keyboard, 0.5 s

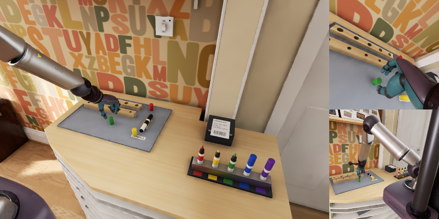R -263 573 741, 0 100 0, 59 0 81, 39, tips 15 20 124, 24 74 126, 6 74 125, -10 40 66, -22 39 59. Base. Camera 643, 0 59 80, 100 0 0

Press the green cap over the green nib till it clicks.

> f26 s1
